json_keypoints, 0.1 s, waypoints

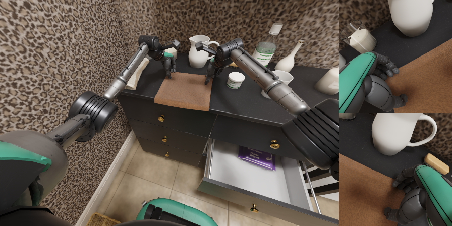R 716 30 871, -3 20 -98, 100 -1 -3, 48, tips 14 16 124, 21 77 125, 4 80 126, -12 79 122, -27 80 110. L 718 219 870, -2 -20 -98, -100 0 2, 47, tips 15 -16 124, 21 -78 125, 4 -79 126, -13 -79 122, -28 -80 110. Base. Head 18 42. Camera 142 26 1266, 60 23 -77, 31 -95 -5
{"right": {"points": [718.9, 6.6, 988.5, 681.9, 30.7, 872.0, 749.4, 30.0, 870.0], "thumb": [14.4, 16.0, 124.1], "index": [20.9, 77.4, 125.0], "middle": [3.7, 79.7, 125.9], "ring": [-12.4, 79.1, 122.1], "little": [-27.4, 79.7, 109.6]}, "left": {"points": [720.4, 243.1, 987.7, 683.9, 219.2, 871.0, 751.2, 219.2, 869.3], "thumb": [15.2, -16.2, 124.4], "index": [21.0, -77.8, 125.4], "middle": [4.1, -79.3, 125.8], "ring": [-12.5, -78.8, 121.5], "little": [-27.6, -79.8, 109.5]}, "base": [0.0, 0.0, 0.000], "head": [0.315, 0.733]}

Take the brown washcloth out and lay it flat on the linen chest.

{"right": {"points": [723.1, 5.9, 985.2, 686.5, 30.7, 868.3, 756.1, 29.9, 867.1], "thumb": [14.5, 15.9, 124.1], "index": [21.1, 77.7, 125.1], "middle": [3.7, 81.2, 126.4], "ring": [-12.2, 79.1, 121.6], "little": [-27.4, 79.6, 109.6]}, "left": {"points": [724.2, 243.0, 983.3, 688.0, 219.0, 866.3, 756.8, 219.1, 865.2], "thumb": [15.3, -16.4, 124.8], "index": [21.0, -76.9, 125.3], "middle": [4.1, -81.6, 126.5], "ring": [-12.8, -78.4, 121.2], "little": [-27.5, -79.4, 109.5]}, "base": [0.1, 0.4, 0.000], "head": [0.307, 0.746]}
